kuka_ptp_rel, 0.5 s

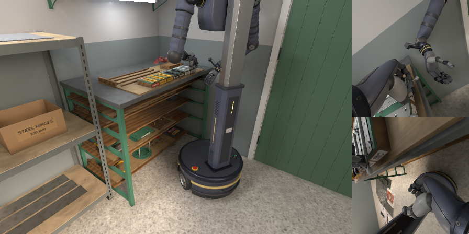R joints 9 29 -48 66 97 -67 16, 263 -88 828, -74 66 -11, 47 39 -79, 45, tips 15 17 124, 21 77 125, 4 77 125, -12 78 122, -27 80 109. L joints -5 16 -31 101 56 -47 -51, 357 -18 908, 5 -35 -93, -40 85 -34, 0, tips 18 -36 107, 19 -51 108, 7 -45 65, -10 -43 57, -22 -42 52. Torso joints 904. Base. Camera -1069 830 1314, 80 -38 -46, -42 -91 1

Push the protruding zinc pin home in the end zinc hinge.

R: PTP_REL {A1 -0.03, A2 -0.08, A3 0.03, A4 -0.28, A5 0.06, A6 0.00, A7 -0.31}
R: GRIP(45.3)
L: PTP_REL {A1 -3.03, A2 -1.83, A3 0.65, A4 5.08, A5 -7.42, A6 -0.55, A7 3.69}
L: GRIP(16.0)
L: SET_thumb({thumb_x -0.6, thumb_y 10.2, thumb_z 0.4})
L: SET_index({index_x -2.1, index_y -16.6, index_z 0.0})
L: SET_middle({middle_x 0.0, middle_y 1.1, middle_z 6.2})
L: SET_ring({ring_x 0.1, ring_y 2.0, ring_z 3.2})
L: SET_little({little_x 0.4, little_y 1.5, little_z 2.9})
SET_torso({t1 1.2})
